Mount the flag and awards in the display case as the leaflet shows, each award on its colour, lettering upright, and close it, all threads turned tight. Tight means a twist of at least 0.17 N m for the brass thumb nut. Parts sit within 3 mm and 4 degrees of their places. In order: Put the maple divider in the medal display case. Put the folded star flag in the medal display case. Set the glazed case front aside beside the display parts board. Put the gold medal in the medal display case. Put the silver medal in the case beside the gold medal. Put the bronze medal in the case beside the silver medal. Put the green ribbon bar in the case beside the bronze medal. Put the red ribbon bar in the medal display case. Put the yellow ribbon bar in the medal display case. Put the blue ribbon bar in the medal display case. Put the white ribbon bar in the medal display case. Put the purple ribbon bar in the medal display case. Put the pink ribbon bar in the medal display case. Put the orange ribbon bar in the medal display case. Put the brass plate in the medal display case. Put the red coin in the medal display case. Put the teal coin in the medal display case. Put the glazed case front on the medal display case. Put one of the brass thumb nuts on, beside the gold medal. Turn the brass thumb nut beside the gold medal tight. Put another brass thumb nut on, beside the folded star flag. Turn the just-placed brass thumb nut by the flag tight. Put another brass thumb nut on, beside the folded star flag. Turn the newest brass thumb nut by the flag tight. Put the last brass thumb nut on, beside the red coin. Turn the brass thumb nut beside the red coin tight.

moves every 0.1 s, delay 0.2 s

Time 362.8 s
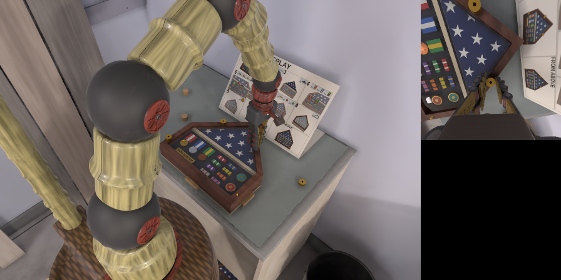C548 R539700428500600500586500550023e500551372

R499499497500565501500
R499499497500565501500
R499499498500564501500
R499499498500564501500
R498499498500565501500
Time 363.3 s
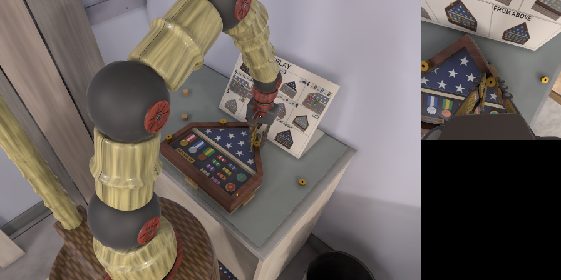C548 R539700428500600500588500453023e500551372

R498499498501565501500
R499499498501564501500
R499499499501564501500
R499498499500565501500
R499498499500565500500
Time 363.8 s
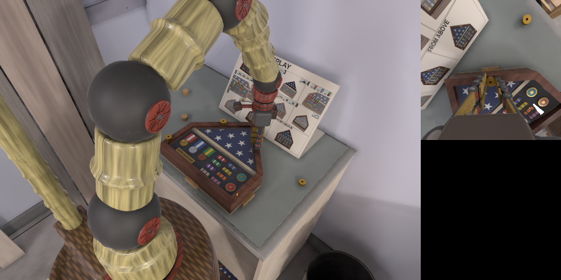C548 R539700428500600500496500400023e500551372

R499499499501565500500
R499499499501564500500
R499499499501564501500
R500498499501564501500
R500498499501551500510
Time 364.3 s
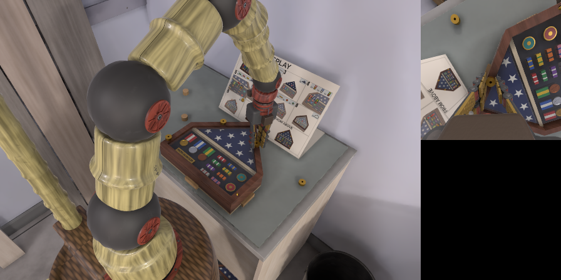C548 R539700428500600500408500461023e500551373

R500498499500528500508
hold
hold
hold
hold
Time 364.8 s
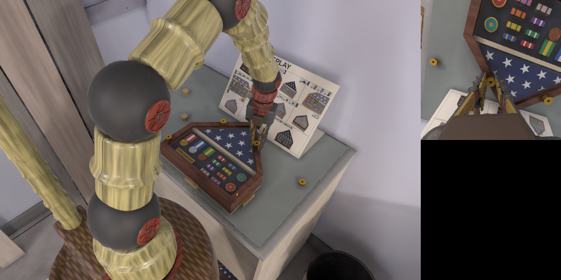C548 R539700428500600500408500539023e500551373

hold
hold
R500499498500486500500
R500499499500463500500
R500499499500444500500
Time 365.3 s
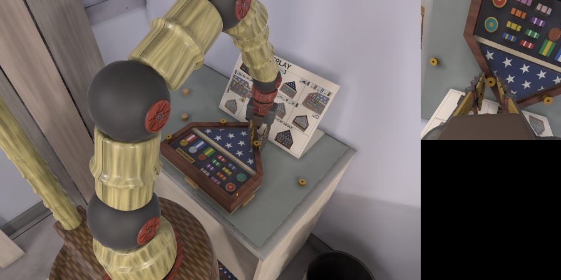C548 R539700428500600500408500538031e500551373

R500498499500437500500
R500498498500435500500
R500498498500435500500
R500498498500436500500
R500498499500436500500
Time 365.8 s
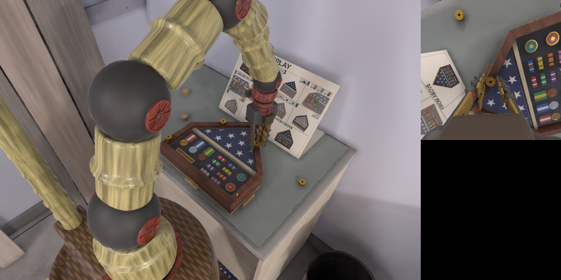C548 R539700428500600500417500443031e500551373

R500498499500436499500
R500498499500435499500
R500499498500435500500
R501499498500435500500
R501499499500436500500
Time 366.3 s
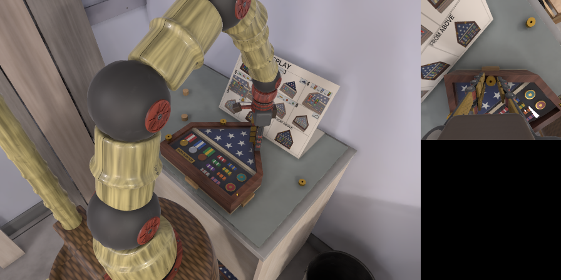C548 R539700428500600500515500401031e500550373

R500498499500436499500
R500498499500436499500
R500498498500435500500
R500498498499435500500
R500498499500436499500
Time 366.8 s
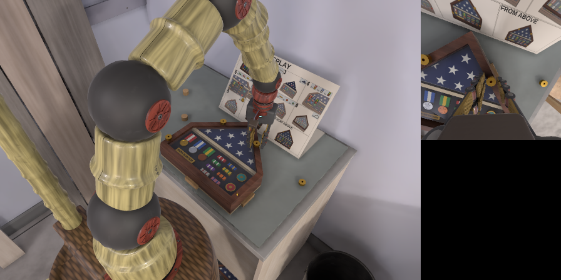C548 R539700428500600500592500460031e500550373

R500498499500436499500
R500498499500436500500
R500499499500435500500
R500499499500435500500
R500498498500436499500
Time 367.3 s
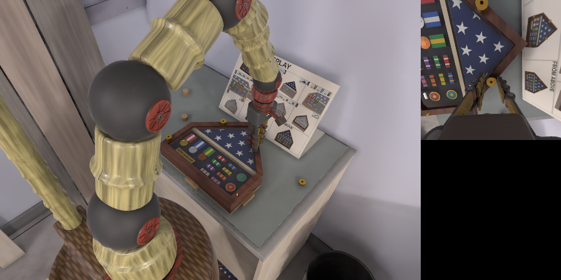C548 R539700428500600500568500574031e500550373

R500498498500436499500
R500498498500436499500
R500498499500435500500
R500498499500449500500
R500498499500473500500
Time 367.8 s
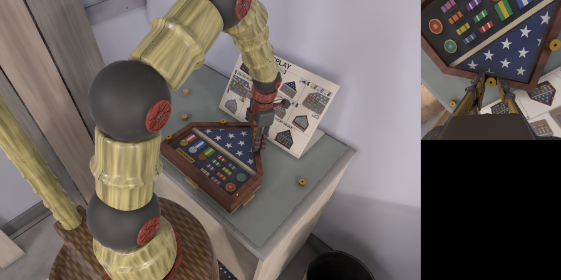C548 R539700428500600500463500593031e500550373

R500499498
hold
hold
R500498499500500500488
hold
hold
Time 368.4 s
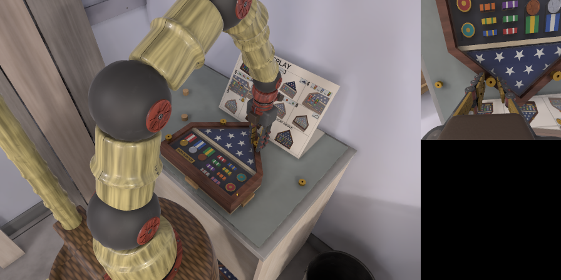C548 R539700428500600500433500574031e500550373

hold
hold
hold
hold
hold
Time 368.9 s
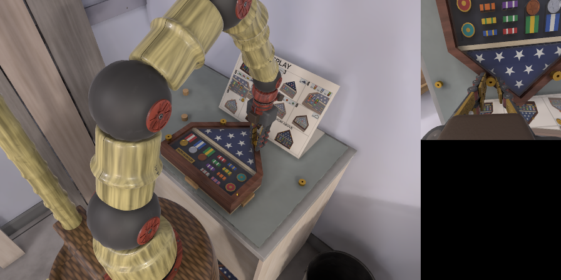C548 R539700428500600500433500574023e500551373

R500498498500513500495
R500498498500537500500
R500498498501557500500
R500498498501564500500
R500498498501564501500
R500498498500564501500
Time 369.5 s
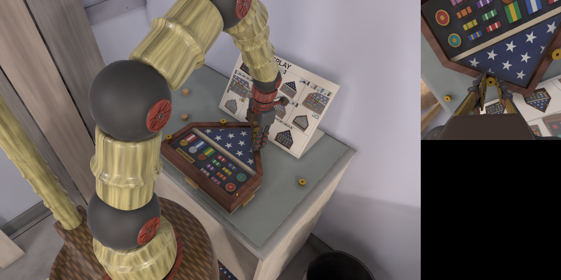C548 R539700428500600500470500596023e500550373

R500499498500565501500
R499499498500565501500
R499499498500564501500
R499499498500564501500
R499499498500565501500
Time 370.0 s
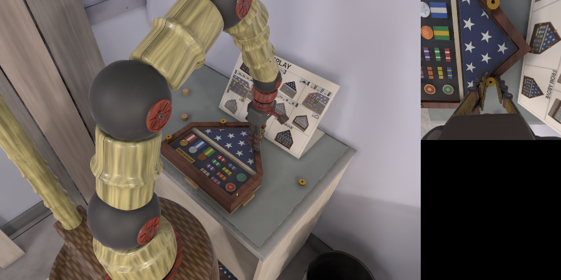C548 R539700428500600500573500568023e500550373

R499499498500565501500
R499499498501564501500
R499499498501564500500
R499499498500565501500
R499499499500565501500
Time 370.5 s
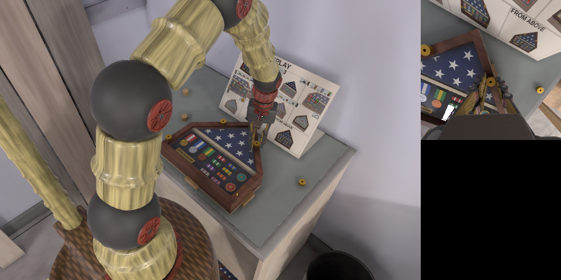C548 R539700428500600500593500463023e500550373

R499499499501564501500
R499498499501564500500
R500498499501565500500
R500498499501565501500
R500498499501564501500
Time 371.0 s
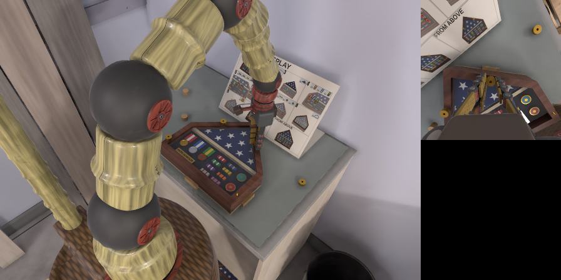C548 R539700428500600500507500400023e500550373

R500498499501564500500
R500498499500565500500
R500498498501565500500
R500498498501565500500
R500498498501564500500
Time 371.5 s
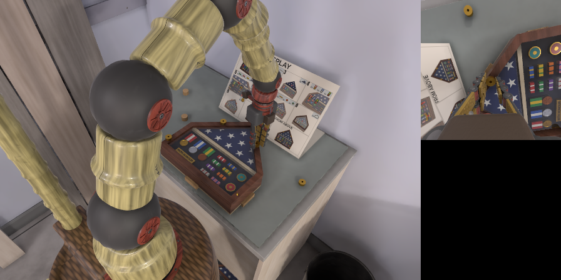C548 R539700428500600500419500441023e500550373

R500498498500551500510
R500498498500527500508
hold
hold
hold
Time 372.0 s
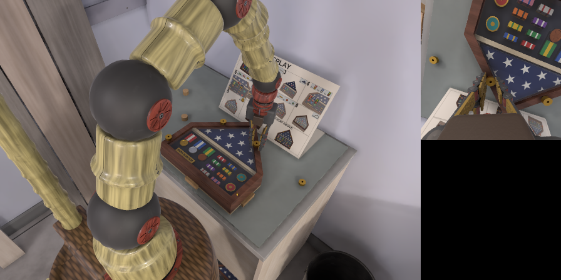C548 R539700428500600500408500538023e500550373

hold
R500499499500487500500
R500499499500463500500
R500499499500444500500
R500498499500436500500
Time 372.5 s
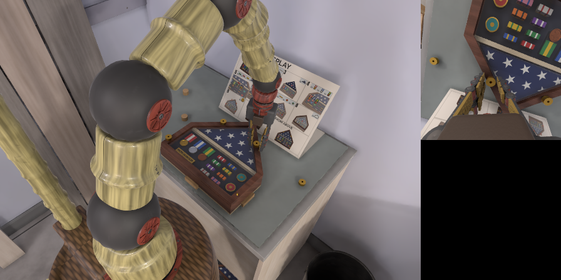C548 R539700428500600500406500534031e500550373

R500498498500436500500
R500498498500436500500
R500498498500436500500
R500498499500435499500
R500498499500435499500
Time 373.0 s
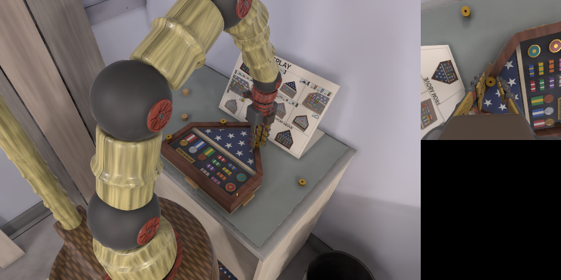C548 R539700428500600500424500435031e500550373

R500499498500435500500
R500499498499436500500
R500499499499436500500
R500498499500436499500
R500498499500435500500
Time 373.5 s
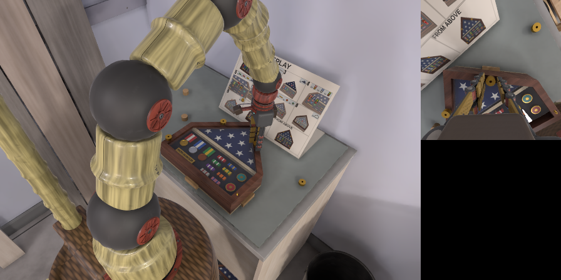C548 R539700428500600500526500403031e501550373

R500498498500435500500
R500498498500436500500
R500499498500436499500
R500498499500436499500
R500498499500435500500
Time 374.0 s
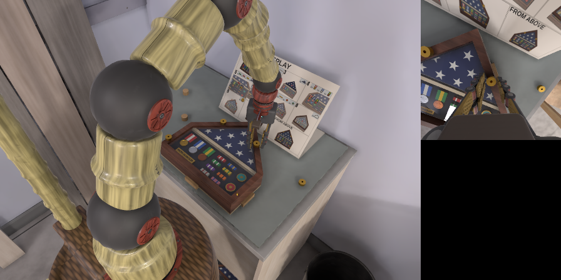C548 R539700428500600500598500482031e501550373

R501498499500435500500
R501499498500436500500
R500499499500436499500
R499498499500436499500
R499498499500435499500
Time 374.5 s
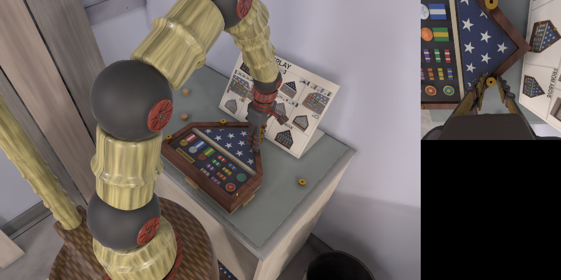C548 R539700428500600500567500574031e501550373

R500498498500435500500
R501498498500436500500
R501498498500449500500
R500498499500473500500
R499498499500492500500
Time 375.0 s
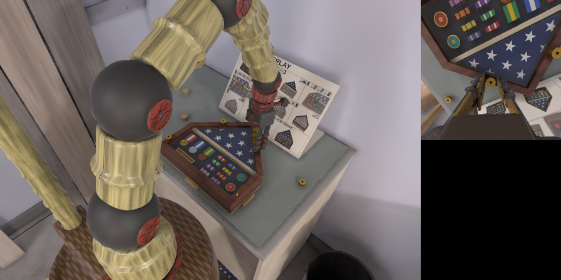C548 R539700428500600500452500588031e501550373

hold
hold
R501499498500500500488
hold
hold
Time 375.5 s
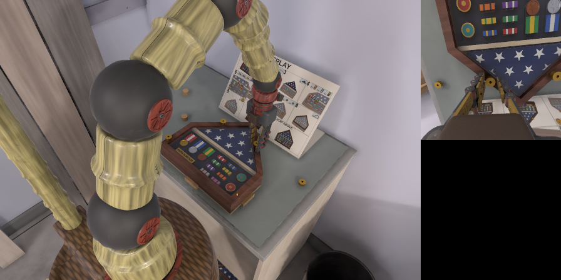C548 R539700428500600500433500574031e500550373

hold
hold
R500498498
R500498498500504500500
R500498498500525500495
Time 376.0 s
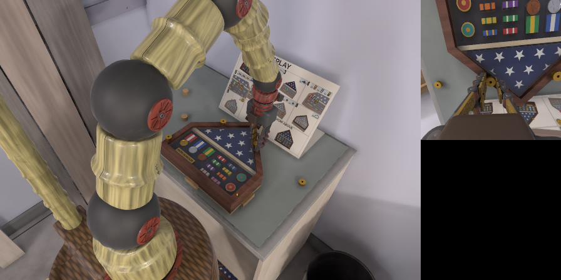C548 R539700428500600500433500574023e501550373

R500498498500548500500
R500498498500562500500
R500498498501565500500
R500498498501564500500
R500498498501564500500
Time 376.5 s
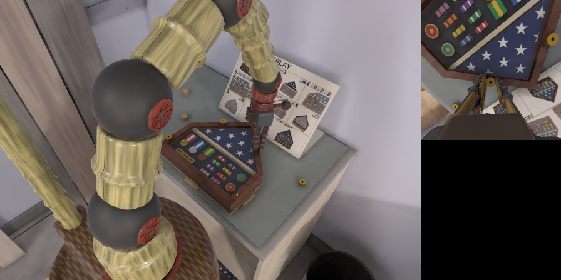C548 R539700428500600500493500600023e501550373

R500498498500565501500
R500498498500565501500
R499498498501564501500
R499498498501564500500
R499498498500565501500
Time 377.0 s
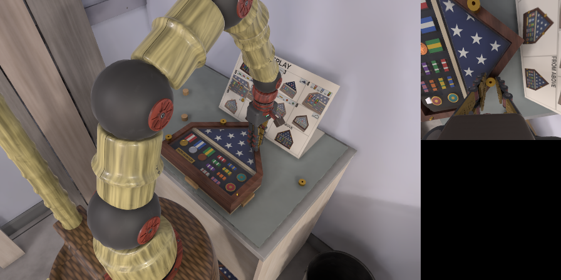C548 R539700428500600500587500550023e501550373

R499498498500565501500
R499498498500564501500
R499498498501564501500
R499498498501565501500
R499498498501565501500
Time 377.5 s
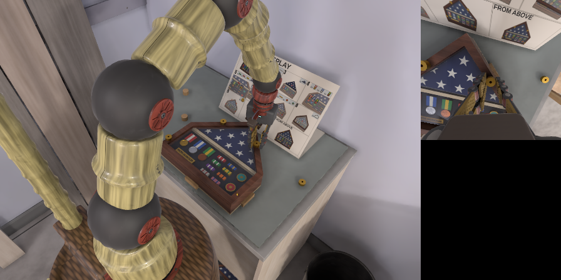C548 R539700428500600500583499444023e501550373

R499498499500564501500
R499498499501564501500
R499498499501565500500
R499498499501565500500
R499498499501564501500
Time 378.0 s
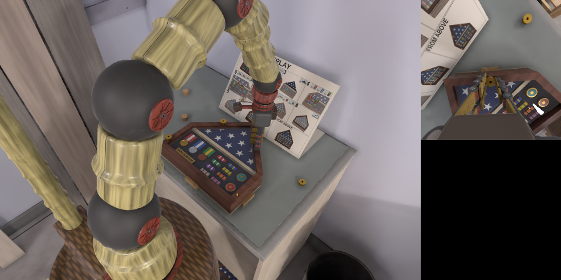C548 R539700428500600500485500401023e501550374

R500498499501564501500
R500498499501565501500
R500498499500565500500
R500498499500564500500
R500498499500560501510
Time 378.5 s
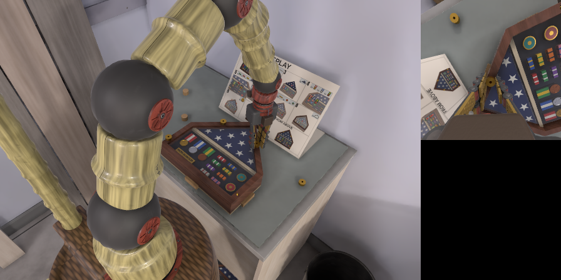C548 R539700428500600500404500471023e501550373

R500498499501540500509
R500498498501517500500
hold
hold
hold
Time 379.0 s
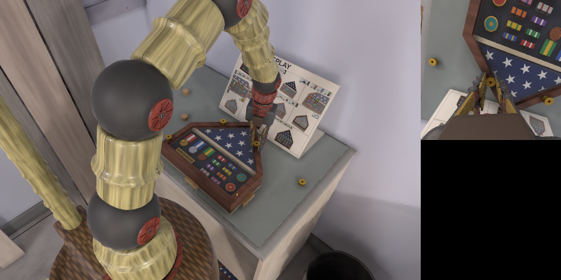C548 R539700428500600500408500539025e501550374

R500498499500496500500
R500498499500477500500
R500498499500455500500
R500498499500443500500
R500498499500440500500
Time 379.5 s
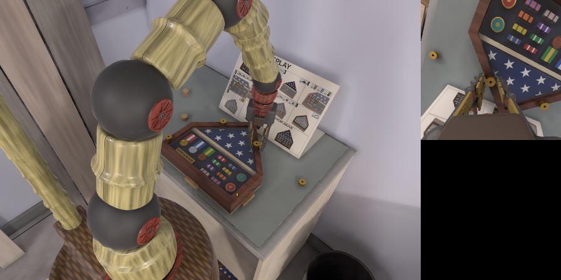C548 R539700428500600500402500520032e501550373

R500498498500440499500
R500499498500440499500
R500499498500440500500
R500498499499440500500
R501498499500440500500
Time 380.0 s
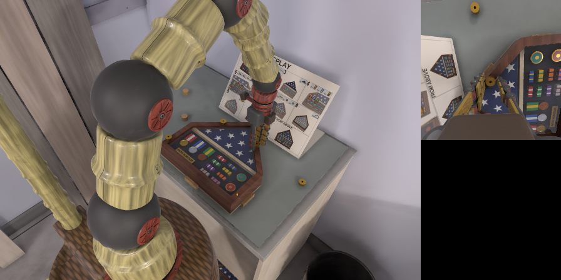C548 R539700428500600500426500433032e500550373

R500498499500440500500
R500499498500440500500
R500498498500440499500
R500499498500440499500
R500498499500444500500
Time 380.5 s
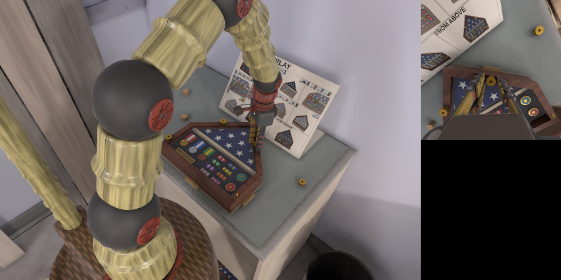C548 R539700428500600500521500402032e501550374

R500498499500463500500
hold
R500499498
hold
hold
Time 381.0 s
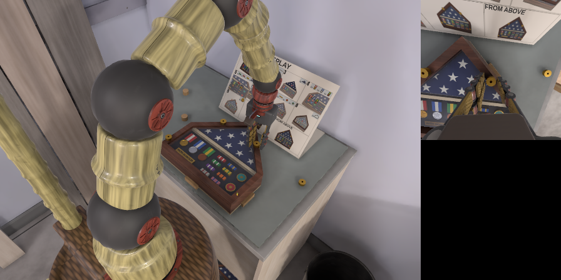C548 R539700428500600500582500443032e501550373

R500498499500500500485
hold
hold
hold
hold
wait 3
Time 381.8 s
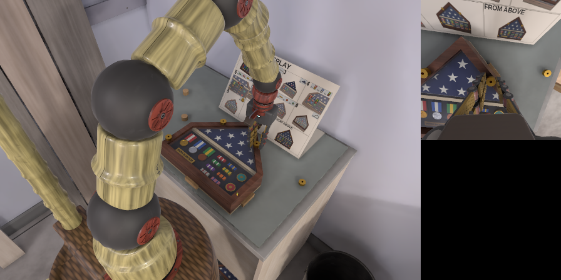C548 R539700428500600500582500443023e501550374

R499498499500513500500
R499498499500536500492
R499498499501555500500
R499498499501563501500
R499498499501564501500
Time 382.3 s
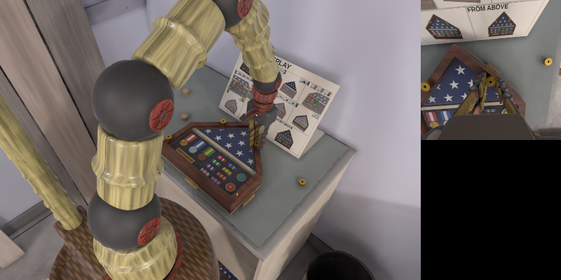C548 R539700428500600500561499420023e501550374

R499498499501564501500
R499498499501564500500
R500498499501564500500
R500498499501564500500
R500498499501563500500
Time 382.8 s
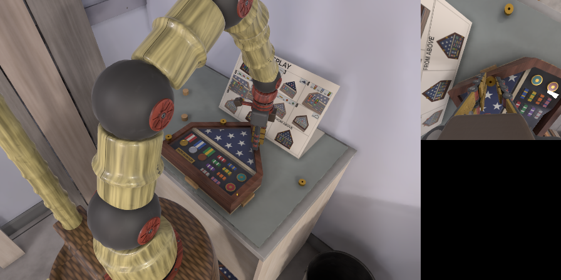C548 R539700428500600499456500410023e501550374

R500498499501557500500
R500498498501547500500
R500498498501532500500
R500499497500516500500
hold
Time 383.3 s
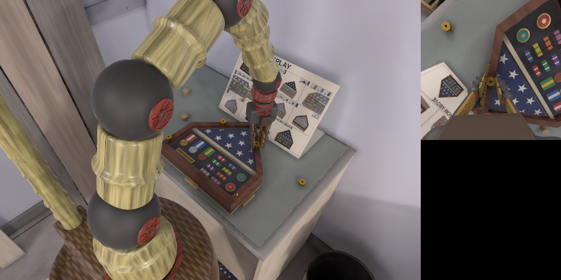C548 R539700428500600500401500484023e501550374

hold
hold
R499499497500500500510
hold
hold
hold
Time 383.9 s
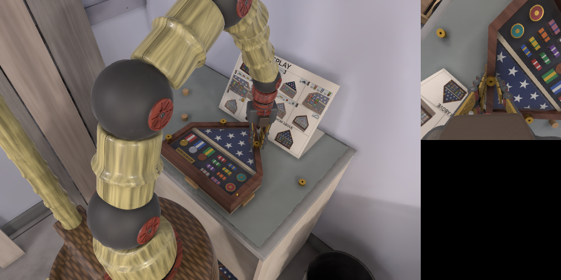C548 R539700428500600500400500491023e501550374

R500498499
hold
R500494499
R500486498
R504481496500494500500
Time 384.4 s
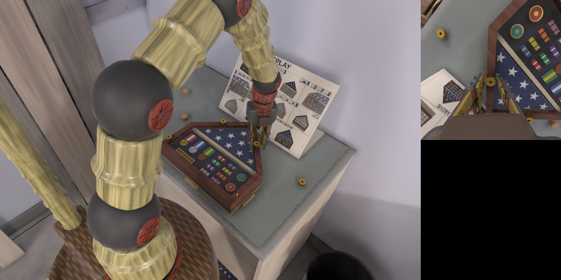C548 R539700428500600500400500491033e501550374

R510483492500482500500
R517490486500470500500
R523495481500461500500
R529497477500456500500
R531499475499454500500
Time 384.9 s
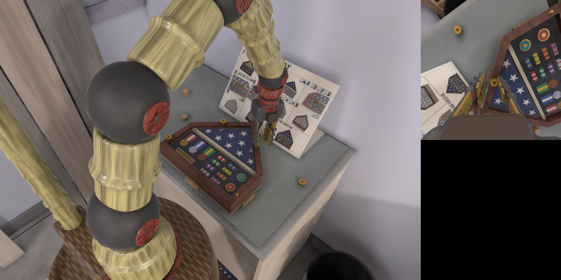C548 R544694425500600500407500463033e501547370

R532500474499454499500
R533502474500454499500
R533505474500454499500
R533507473499454499500
R532510474499453499500
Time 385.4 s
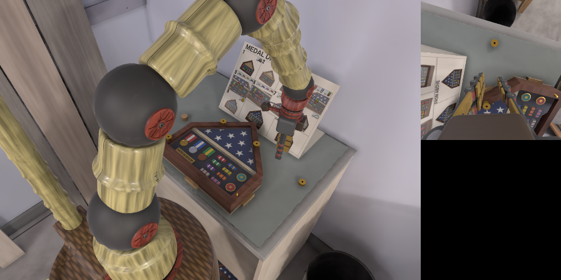C548 R559695412500600501461501408033e508547364

R531513476499454500500
R527517478500457500500
R521520482500462499500
R514520487500471499500
R507519493500482499500
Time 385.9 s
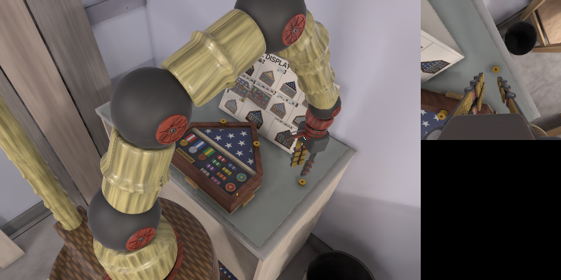C548 R575702400499600500537501407033e519553360

R503513497500491499500
hold
R499499500
hold
hold
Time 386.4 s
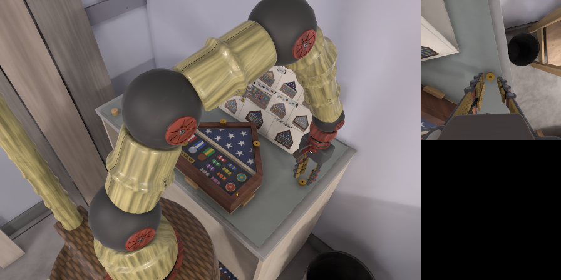C548 R578710398499600500558501418033e525559360

hold
hold
hold
R499499500
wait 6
R500504500
R500510501
R500515500
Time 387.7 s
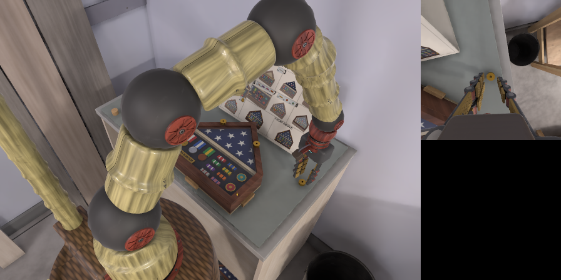C548 R578710398500600500558500418033e525559360

R500515500
R499511499
R499507499500500499486
hold
hold
